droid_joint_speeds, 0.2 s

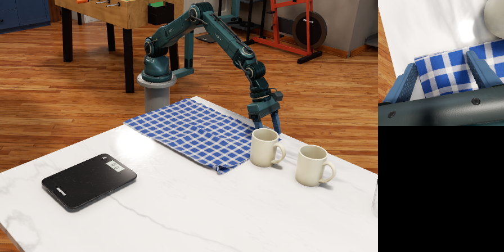R joints 9 52 67 -4 38 -5, 677 -86 938, 40 0 -91, 0 -100 0, 75. Camera 1326 -1128 1613, -62 63 -48, 70 71 2

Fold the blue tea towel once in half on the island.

[-0.03, -0.29, 0.29, 0.06, -0.08, 0.09, 0.35]
